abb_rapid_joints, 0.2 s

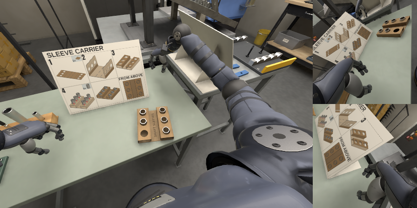R joints 53 47 -30 85 65 -79 -7, 629 -325 129, 0 1 -100, 90 44 0, 48, tips 15 15 124, 23 78 125, 6 78 125, -10 40 66, -22 39 60. L joints 77 72 -80 127 82 -54 6, 439 200 112, 0 0 -100, -64 77 0, 36, tips 15 -21 124, 24 -72 125, 6 -72 125, -10 -40 66, -21 -39 60. Torso joints 678. Base. Camera 117 -37 534, 56 -30 -77, -48 -88 0
T_ROB_R: MoveAbsJ [52.9,46.8,-30.5,85.0,65.4,-78.5,-7.0], vmax, fine, tool0;
T_ROB_R: g_MoveTo 47.6;
T_ROB_R: Set_thumb [15.3,15.3,124.3];
T_ROB_R: Set_index [23.3,77.9,124.8];
T_ROB_R: Set_middle [6.5,78.0,125.0];
T_ROB_R: Set_ring [-9.7,40.0,65.9];
T_ROB_R: Set_little [-21.7,39.0,59.9];
T_ROB_L: MoveAbsJ [76.8,71.8,-79.5,127.2,81.9,-53.8,6.1], vmax, fine, tool0;
T_ROB_L: g_MoveTo 36.2;
T_ROB_L: Set_thumb [15.0,-21.1,124.5];
T_ROB_L: Set_index [23.5,-72.3,125.1];
T_ROB_L: Set_middle [6.0,-72.2,125.4];
T_ROB_L: Set_ring [-9.8,-40.3,66.2];
T_ROB_L: Set_little [-21.0,-38.9,59.7];
Set_torso [678.1];
Set_base [0.0,0.0,0.0];

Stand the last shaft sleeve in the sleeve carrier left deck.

T_ROB_R: MoveAbsJ [56.1,43.8,-31.5,73.3,62.0,-75.1,-10.5], vmax, fine, tool0;
T_ROB_R: Set_thumb [15.4,15.4,124.3];
T_ROB_R: Set_index [23.3,77.6,124.8];
T_ROB_R: Set_middle [6.5,77.7,125.0];
T_ROB_R: Set_little [-21.4,39.1,59.4];
T_ROB_L: MoveAbsJ [76.7,71.8,-79.5,127.1,82.0,-53.8,6.1], vmax, fine, tool0;
T_ROB_L: Set_thumb [15.2,-20.9,123.9];
T_ROB_L: Set_index [23.5,-72.4,125.1];
T_ROB_L: Set_middle [5.9,-71.9,125.0];
T_ROB_L: Set_ring [-9.9,-40.2,66.4];
T_ROB_L: Set_little [-21.5,-38.8,59.3];
Set_base [0.2,0.0,0.0];
